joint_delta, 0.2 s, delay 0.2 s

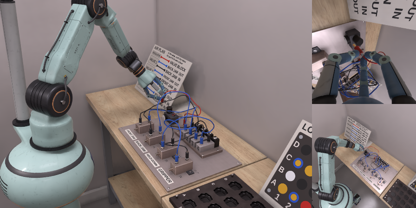R joints -23 31 112 -75 40 133, 544 72 135, 49 -45 -75, 50 -56 66, 11, tips 0 -21 146, 9 5 148, -8 4 147. Torso joints 318. Camera -279 -1015 755, 53 73 -44, 81 -59 -2

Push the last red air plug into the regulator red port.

R517506529389511570497i498499499m502500499
